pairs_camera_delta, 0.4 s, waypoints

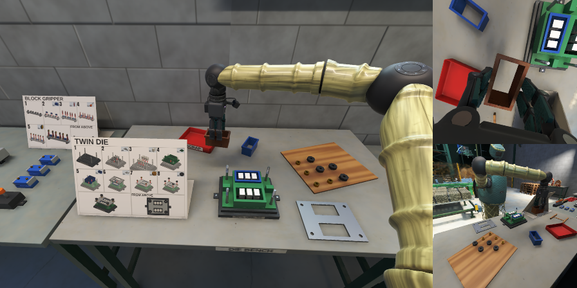R 5 -52 795, 0 79 61, -21 60 -77, 59. Base. Camera 659, 0 -79 -62

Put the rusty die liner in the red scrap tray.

position x=-73 y=-45 z=+138 rotation rx=+0.8 ry=+5.3 rz=+4.2 grip=-13 | base forward=+0 left=+0 turn_left=+0.0
